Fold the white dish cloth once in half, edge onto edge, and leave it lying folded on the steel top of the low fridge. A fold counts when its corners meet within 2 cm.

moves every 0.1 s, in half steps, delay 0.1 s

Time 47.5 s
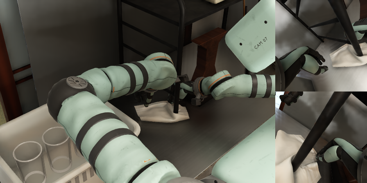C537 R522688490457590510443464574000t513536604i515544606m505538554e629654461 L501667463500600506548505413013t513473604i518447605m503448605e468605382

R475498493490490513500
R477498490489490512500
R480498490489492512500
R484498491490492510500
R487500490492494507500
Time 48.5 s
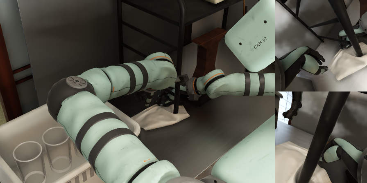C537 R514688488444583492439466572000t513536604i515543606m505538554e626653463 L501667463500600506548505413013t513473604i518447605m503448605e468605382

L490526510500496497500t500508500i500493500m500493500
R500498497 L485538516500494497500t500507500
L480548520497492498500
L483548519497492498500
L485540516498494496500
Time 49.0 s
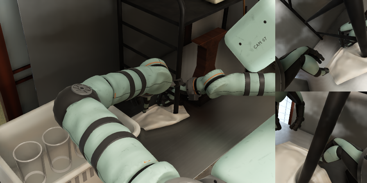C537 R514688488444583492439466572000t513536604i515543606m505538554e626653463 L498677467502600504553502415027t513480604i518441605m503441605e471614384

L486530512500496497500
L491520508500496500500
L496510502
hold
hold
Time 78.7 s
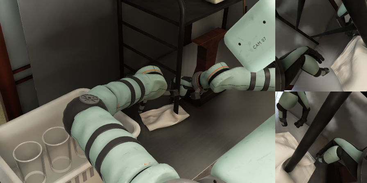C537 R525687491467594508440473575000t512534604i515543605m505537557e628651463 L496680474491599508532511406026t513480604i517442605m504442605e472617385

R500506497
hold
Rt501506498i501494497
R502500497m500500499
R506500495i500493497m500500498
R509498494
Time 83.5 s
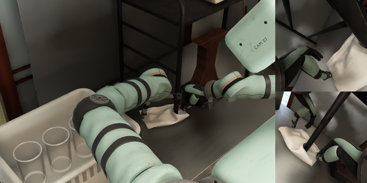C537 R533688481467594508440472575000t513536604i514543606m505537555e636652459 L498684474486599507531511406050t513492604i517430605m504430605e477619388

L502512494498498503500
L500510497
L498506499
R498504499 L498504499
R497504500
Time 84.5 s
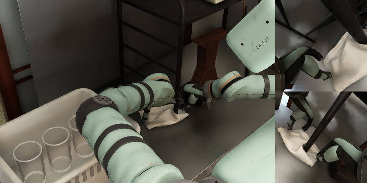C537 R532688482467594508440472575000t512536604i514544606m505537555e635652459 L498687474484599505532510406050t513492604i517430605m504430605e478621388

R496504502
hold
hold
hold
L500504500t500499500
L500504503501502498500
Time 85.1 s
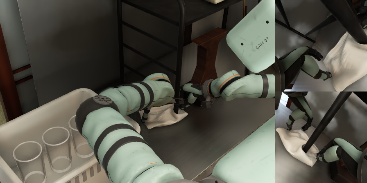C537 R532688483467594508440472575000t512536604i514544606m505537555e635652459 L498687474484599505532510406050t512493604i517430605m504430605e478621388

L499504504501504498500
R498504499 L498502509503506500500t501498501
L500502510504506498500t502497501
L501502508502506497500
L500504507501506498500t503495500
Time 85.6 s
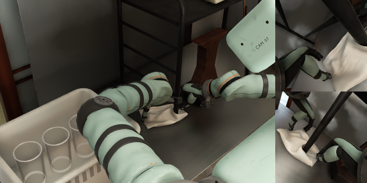C537 R532688483467594508440472575000t512536604i514544606m505537555e635652459 L499687476486599506528510405052t511494605i517430605m504430605e478622388

L500504507503504500500
L501504506t503495500
L500504503501502498500t504496500
hold
L499502502503500500500
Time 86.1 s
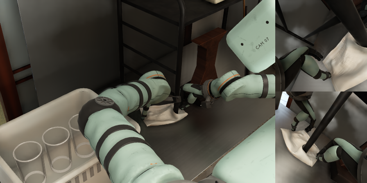C537 R532688483467594508440472575000t512536604i514544606m505537555e635652459 L499687477487599506526510404050t511492604i517430605m504430605e479622389

Lt504497500
hold
Lt503498500
R498500499 L501500498
R498496499 L500494497t503499500
R503490500 L498486496t502500501
R507482498 L498478493t500501500
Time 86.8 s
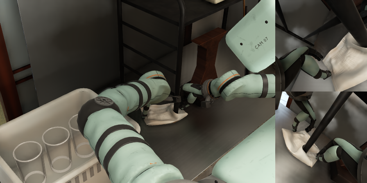C537 R532688483467594508440473575000t512536604i514543605m505537555e635652460 L499687478487599507526510404047t514490604i517430605m504430605e479622388

R514476495 L497472485t498502500
R522474494e518470506 L491470478
R524476495 L489470474t498502500
R521482499 L488474476
R516488499i501493498 L491484483
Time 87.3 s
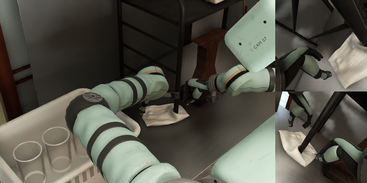C537 R536682483467594508440473575000t512535605i514542605m505537555e639646461 L497680474487599508526511404049t514491604i517430605m504430605e473617386

R510492497 L494492488
Rt501504499i501496499m500500501
Rt501503499i501497499m500500502
Rm500500503 L500496497
Rm500500503
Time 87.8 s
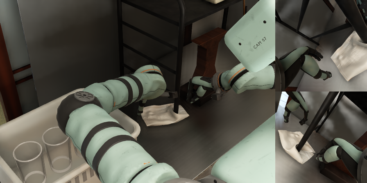C537 R538681483467594508440473575000t512534605i515542605m505537556e642643460 L496679472487599508526511404050t513492605i517430605m504430605e470616384

Rt501503498i500498499
Rt501503499i500499500m500500502
Rm500500502
Rt501504499
Rt501505498i501497498m501500500 L500498497501498498500
Rm500500499 L493496500501490496500
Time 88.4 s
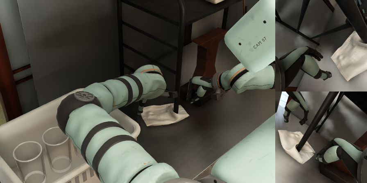C537 R538681483467594508440473575000t512534604i515543605m505537560e642643460 L495678472487599508526511404050t513492605i517430605m504430605e470616384

Rm500500498 L486494499500482490500e505496504
Rt501504499i500499499 L482494501500476487500
Rt501503499m500499500 L479494501501470486500
Ri500501500m500500501 L479494501502468484500
L478494503501470486500
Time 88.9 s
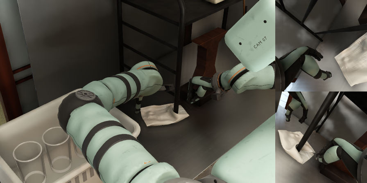C537 R538681483467594508440473575000t512533604i515541605m505536558e642643460 L491678473497600506547507412050t513492605i517430605m504430605e471616384

Rm500500501 L478494503501470486500
L479492501501470486500
Rt500504499 L480494503501470486500
L480496503501470486500
L480494503501470486500
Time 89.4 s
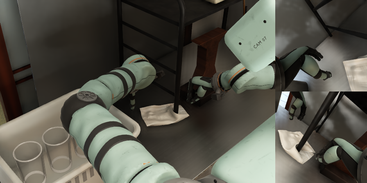C537 R538681483467594508440473575000t512533604i515541605m505536559e642643460 L486677474508599507569500428050t513492605i517430605m504430605e472616385

Rt501503499 L482494504501470486500
L482496504501470486500
L482496504502470487500
L484494505502470487500
L484496505501470486500
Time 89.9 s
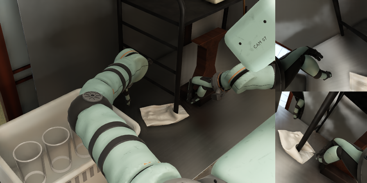C537 R538681483467594508440473575000t512533604i515541605m505536560e642643460 L481677477520597513588488453050t513492605i517430605m504430605e476618387

L484496505502468484500
Rm500500499 L485496506501470486500
L486496505500474487500
L488496503501476488500
L490496503502480491500
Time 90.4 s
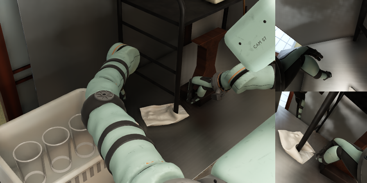C537 R538681483467594508440473575000t512533604i515541605m505536559e642643460 L477676479530593520594475479050t513492605i517430605m504430605e483620391

L493496500502484494500
L497496498
hold
L501496496500500500500
hold
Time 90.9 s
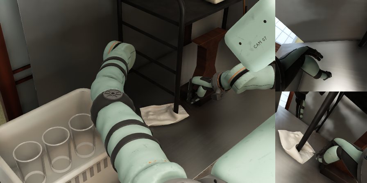C537 R538681483467594508440473575000t512533604i515541605m505536559e642643460 L475676481531592524595471488050t513492605i517430605m504430605e486620392

hold
hold
hold
L500496493
hold
L500496493
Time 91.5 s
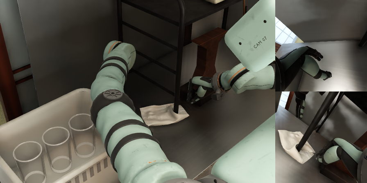C537 R538681483467594508440473575000t512533604i515541605m505536559e642643460 L476676480531592524595471488050t513492605i517430605m504430605e485620392

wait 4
Rt500502499i500501500
hold
hold
Rt500503498
Rm500500499 L502498494502504501500t500495500i500505500m500505500
L508498493501516506500t500489500i500510500m500511500
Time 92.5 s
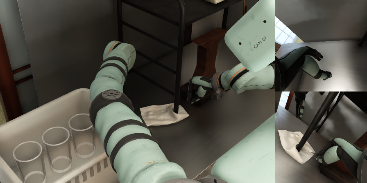C537 R538681483467594508440473575000t512532604i515541605m505536559e642643460 L476676480531592524595471488050t513492605i517430605m504430605e485620392

Ri501501499 L513498492500526510500t500488500i500512500m500512500
L516498492500530513500t500497500i500502500m500501500e485494493
L514498491500532513500t500501500i500501500m500501500e484492495
L516498492500532513500t500497500i500502500m500502500
L516498492500532513500t500496499i500505499m500504499
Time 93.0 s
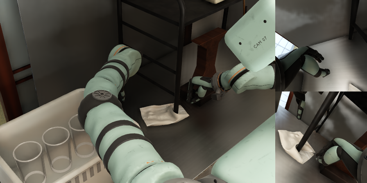C537 R538681483467594508440473575000t511532603i516541605m505536558e642643460 L480677479525595515590482460033t513484605i517439605m504439606e478619389

L516498492499534514500t500498500i500502500m500502500
Rt501504499i500501499 L516498492499534514500t500498500i500501500m500501500
L518498493500532513500t500495500i500503500m500502500
L518498493500532513500t500499500i500501500m500501500
L518500493499532512500
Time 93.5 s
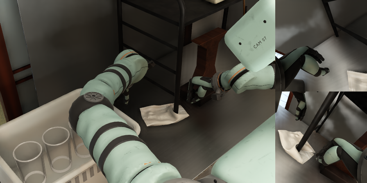C537 R538681483467594508440473575000t512533603i516541605m505536558e642643460 L484677478516598508574494433023t513478604i517443605m504442605e475618387

L522500494499532512500
L524500495500532513500
L527502498500534513500
L533504500500534513500
L536504502500532513500
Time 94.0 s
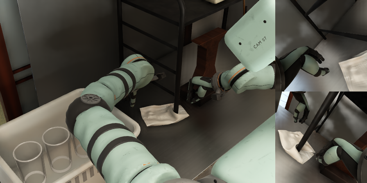C537 R538681483467594508440473575000t512533603i516541605m505536558e642643460 L491679477505600504550501413025t513480605i517442605m504442605e474619386

L539506505500532513500
L539506505500532513500e517502511
L534508501500528510500e516502509
L527512501501522508500
L516520499501514506500
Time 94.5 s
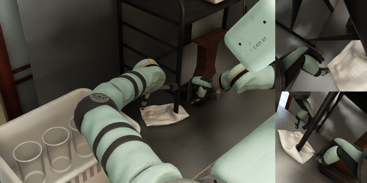C537 R538681483467594508440473575000t512533603i516541605m505536558e642643460 L500682479495600504524505403025t513480605i517442605m504442605e478620388

Rt500503499 L507524498500506503500
L502518497
L502510497
L500506497
L500502497
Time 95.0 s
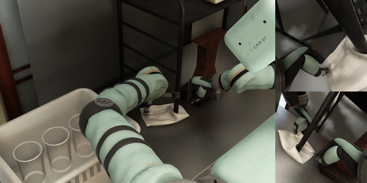C537 R538681483467594508440473575000t511533603i516541605m505536558e642643460 L501687479494600504521506402025t513480605i517442605m504442605e480624389

hold
L500498497
Lt500499500
hold
L501498496498500499500t500495500i500505500m500505500
L499500494496502495500
L500500493498502493500t500495500i500505500m500505500
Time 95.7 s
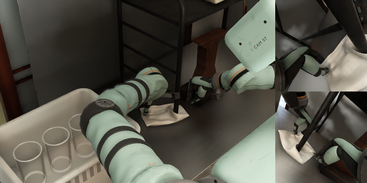C537 R538681483467594508440473575000t511533603i516541605m505536558e642643460 L501688479495600503521504402021t513478604i517444605m504444605e480624389

L500498490t500496500i500505500m500505500
L500498490504500501500t500496500i500505500m500505500
L502500491510500503500t500496500i500505500m500505500
L503500490509500504500t500496500i500505500m500505500
L501500488508500506500t500496500i500505500m500505500
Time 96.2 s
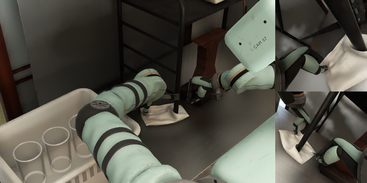C537 R538681483467594508440473575000t511533603i516541605m505536558e642643460 L502688478495600507520508402007t512471604i517452605m504451605e477624387

L502500491508500506500t500497501i500506500m500505500
L502500494t500497501i500506500m500505500
Ri500501499 L501502496503498502500t500496500i500507498m500506499
Lt500494500i500507498m500506499
Ri500501499 L501502496500500500500t500496499i500504499m500502499
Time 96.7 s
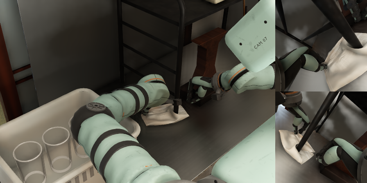C537 R538681483467594508440473575000t511533603i516541605m505536558e642643460 L502687477491599512521513403000t512467605i518455606m504457606e476624386

Lt501492497i499507497m500503498
Lt501488496i499511496m500506497
hold
hold
hold
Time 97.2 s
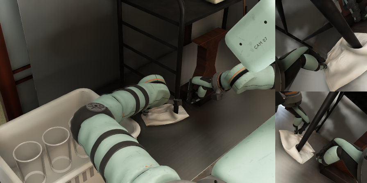C537 R538681483467594508440473575000t511533603i516541605m505536558e642643460 L502687477492599511521513403000t512466605i520456606m503458606e476624386

L500496497
L500492497i497510496
L500488497
L500482497t501487496
L500480497
L500480497
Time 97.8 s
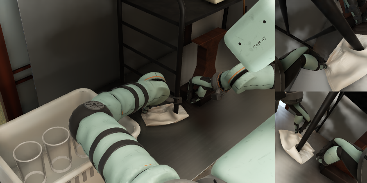C537 R538681483467594508440473575000t511533603i516541605m505536558e642643460 L502685477492599511521513403000t512466605i518456606m503458606e475623386

L500482497
L501484498
hold
hold
hold
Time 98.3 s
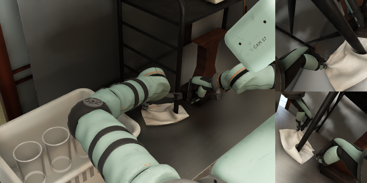C537 R538681483467594508440473575000t511533603i516541605m505536558e642643460 L502682477492599511521513403000t512466605i518456606m503458606e475621386

hold
hold
Ri500501499
L498496499
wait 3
L500498497t501489497i499509497
L498498499t501490497
L496498502
L495498504500498500500t501491497i498508497
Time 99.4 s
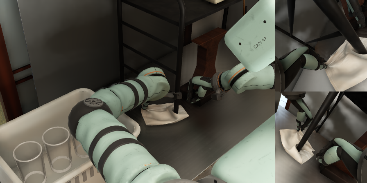C537 R538681483467594508440473575000t511533603i516541605m505536558e642643460 L501682478492599511520513403000t512466606i519456606m503458606e475622386

L494500505
L492500507500498500500
L494500505m500504498
L496498505500498500500
L495498506i500506498
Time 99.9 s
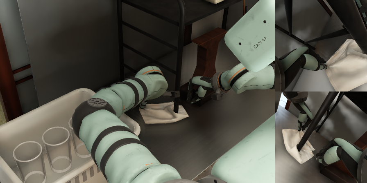C537 R538681483467594508440473575000t511533603i516541605m505536558e642643460 L500683480492599511522512403000t512467606i518457606m503459606e477622388

L494498505501498498500m501503499
L496498502
L497498500t501491498
hold
hold
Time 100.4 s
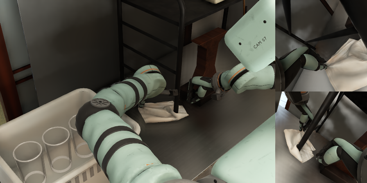C537 R538681483467594508440473575000t511533603i516541605m505536558e642643460 L498683482492599511523512404000t512467606i519457606m503459606e478623388

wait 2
Lt501492498
Li499505498
L497496498t501493498
L494496498
L494496498
L494496498
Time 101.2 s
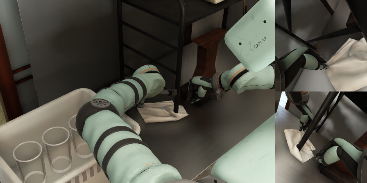C537 R538681483467594508440473575000t511533603i516541605m505536558e642643460 L498683482492599511523513404000t512468606i519458605m503459606e478623388

L494496498
hold
L497496498m500502499
hold
Ri500501499
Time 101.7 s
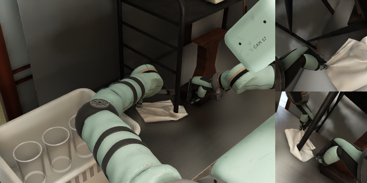C537 R538681483467594508440473575000t511533603i516541605m505536558e642643460 L496683482492599511523513404000t512468606i519458605m503459606e478623388

hold
hold
L502496491499498502500t501489497i499506498m501504498
L505496486497498500500t501487496i499507497
L510496480497498500500
L513494477497496500500i498508497
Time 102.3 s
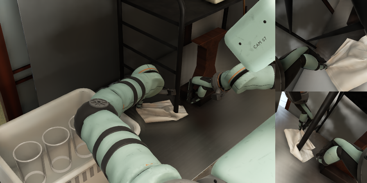C537 R538681483467594508440473575000t511533603i516541605m505536558e642643460 L498683480492599509525511404000t512467606i519457606m504459606e477623387

L514494475
L515496477497498500500
L513496480497498500500e500490503
L509496484497498500500
L507496488
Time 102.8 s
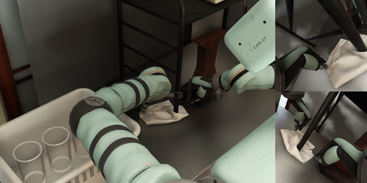C537 R538681483467594508440473575000t511533603i516541605m505536558e642643460 L501683475491599507527509404000t512467606i518457606m504459606e475620387

L504496491
L500496493500498500500
hold
hold
hold
L505490496
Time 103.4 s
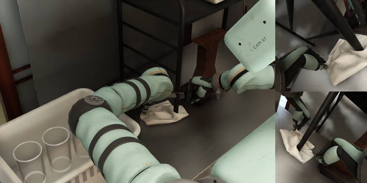C537 R538681483467594508440473575000t511533603i516541605m505536558e642643460 L501683474491599506528509404000t512467606i518457606m504459606e475620387

L508484496
L510478493
L514476491
L514478491
L514482491
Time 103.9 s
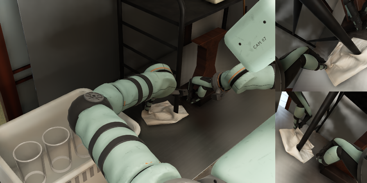C537 R538681483467594508440473575000t511533603i516541605m505536558e642643460 L504679473491599506528509404000t512467606i518457606m504459606e475617387

L513486492
L510490493
hold
Ri500501499
L500496497
